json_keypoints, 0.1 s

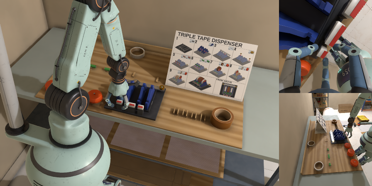R 248 -87 71, 0 0 -100, -100 -4 0, 46, tips 0 -31 147, 27 15 147, -27 16 146. Base. Camera -612 -445 1035, 69 21 -69, 32 -95 3
{"arm": {"points": [247.7, -87.3, 191.4, 280.7, -85.7, 71.5, 215.0, -88.6, 71.4], "thumb": [0.0, -30.9, 146.5], "index": [26.8, 15.4, 146.7], "middle": [-26.6, 15.7, 146.3]}, "base": [0.0, 0.0, 0.000]}

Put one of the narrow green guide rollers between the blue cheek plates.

{"arm": {"points": [247.7, -87.3, 199.4, 281.0, -85.6, 79.5, 214.7, -88.6, 79.4], "thumb": [0.0, -31.4, 146.5], "index": [27.2, 15.5, 146.6], "middle": [-26.6, 15.9, 146.3]}}
